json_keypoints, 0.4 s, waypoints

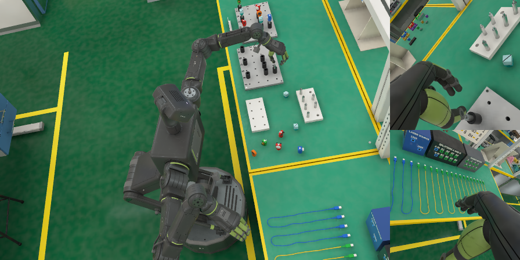R 317 -401 332, 0 0 -100, 94 -34 0, 96, tips 15 -12 123, 21 106 124, 4 106 125, -13 107 122, -28 104 102. L 434 567 125, 0 0 -100, -99 14 0, 26, tips 15 -26 124, 24 -67 126, 6 -67 125, -10 -41 65, -22 -39 59. Camera 519 -871 1750, -24 51 -83, 97 15 -19
{"right": {"points": [316.1, -401.0, 452.3, 262.1, -381.3, 332.0, 371.1, -420.9, 332.5], "thumb": [15.0, -12.0, 123.1], "index": [21.1, 105.7, 124.2], "middle": [4.0, 106.2, 125.3], "ring": [-12.5, 106.7, 121.6], "little": [-28.1, 104.4, 102.2]}, "left": {"points": [434.4, 567.2, 245.0, 411.8, 570.2, 125.0, 457.0, 563.9, 125.0], "thumb": [15.0, -26.4, 124.2], "index": [23.8, -66.8, 125.5], "middle": [6.4, -67.3, 124.7], "ring": [-10.2, -41.1, 64.9], "little": [-21.7, -38.9, 59.4]}}

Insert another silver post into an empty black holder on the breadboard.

{"right": {"points": [317.2, -401.4, 451.8, 263.2, -381.6, 331.6, 372.2, -421.2, 332.0]}, "left": {"points": [541.7, 451.8, 224.1, 518.5, 455.0, 104.2, 564.1, 448.6, 104.0], "thumb": [15.1, -26.1, 124.3], "index": [23.8, -67.5, 125.7], "middle": [6.4, -66.7, 124.7], "ring": [-10.2, -40.1, 65.8], "little": [-21.4, -38.9, 59.4]}}
